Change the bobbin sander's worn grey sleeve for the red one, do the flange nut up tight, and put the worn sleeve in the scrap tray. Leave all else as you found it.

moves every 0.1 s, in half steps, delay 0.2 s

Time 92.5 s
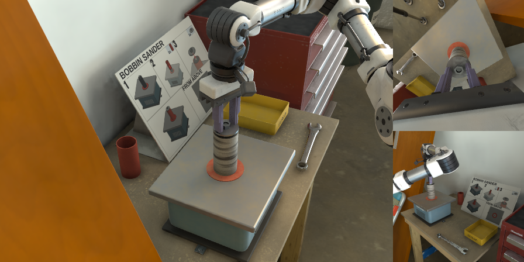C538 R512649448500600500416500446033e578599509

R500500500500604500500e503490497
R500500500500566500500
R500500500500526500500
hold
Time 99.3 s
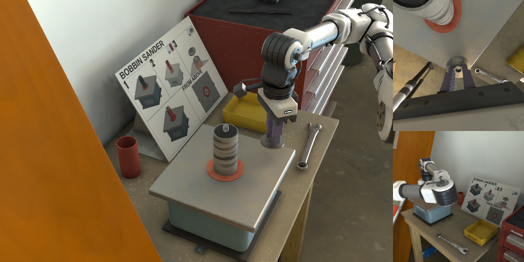C538 R541670459500600499471501596018e608625519

hold
hold
hold
R500502500
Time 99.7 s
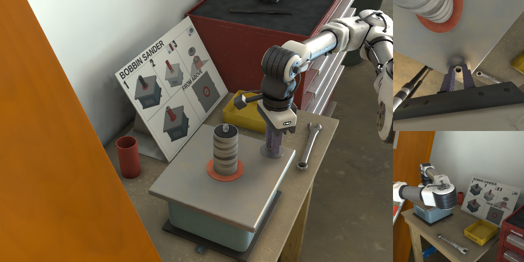C538 R541676459500600500471500596018e609628519

R498504499
R498508499
R500510500
R502510501
R499510502
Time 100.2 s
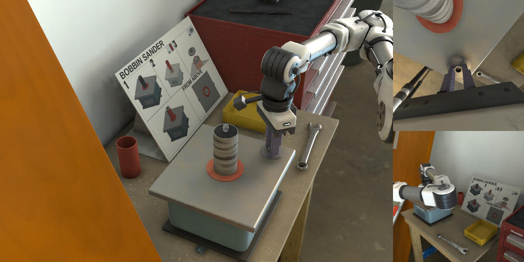C538 R541677459500600500471500596018e608629519

R499508502
R500506500
hold
hold
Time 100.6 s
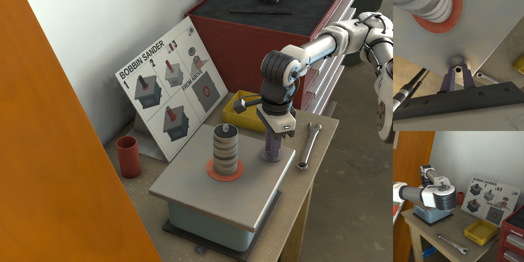C538 R541679459500600500471500596018e609630519

R500502500500500500521
hold
hold
hold
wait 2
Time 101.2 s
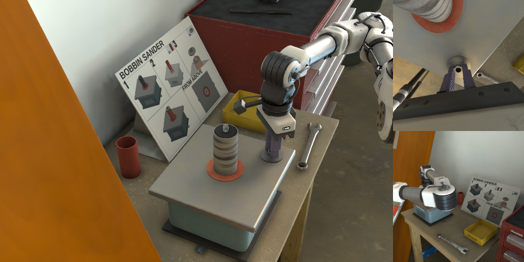C538 R541679459500600500471500596025e608630519

hold
hold
R498480499500500500504
R498458499500502500517
R497432501500508500500
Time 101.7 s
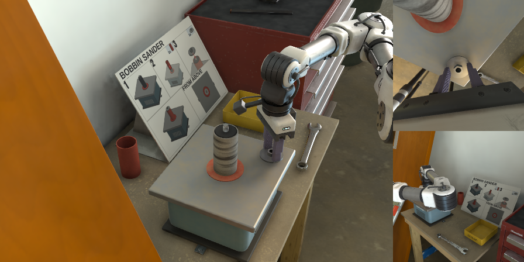C538 R541680459500600500471500596039e609630519

R497416501500514500531
R494406498500522500500
R492406493500530500512e488428490
R488418492500536500500
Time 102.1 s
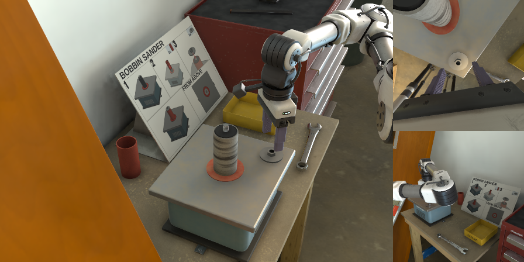C538 R541667459500600500476500597071e608623518

R480432491500538500500
R460450487498538499500
R439462481498538499500
R422474473501536498500e426438474
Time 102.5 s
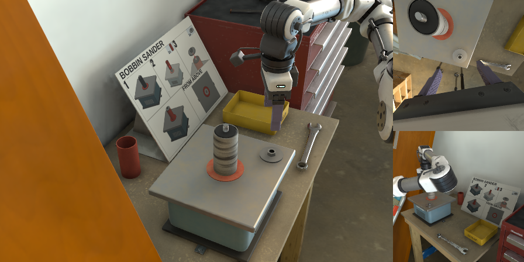C538 R538650458499600500500500600083e605609516

R416482467500534500500
R421494471500536500500e422468475
R432506476499536502500e426500487
R451516482499530502500
